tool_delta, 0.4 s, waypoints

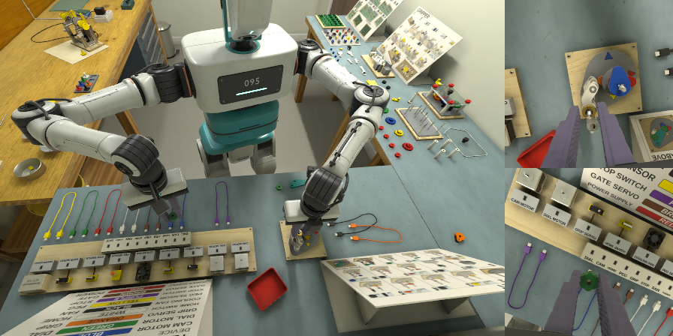R -205 584 262, 0 100 0, -92 0 -38, 23. L 158 658 246, 0 100 0, 99 0 10, 24. Base. Camera 782, 2 81 59, 100 -2 0

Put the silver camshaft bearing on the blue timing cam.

R500500500500500500478 L512513466500500497514 B500500500
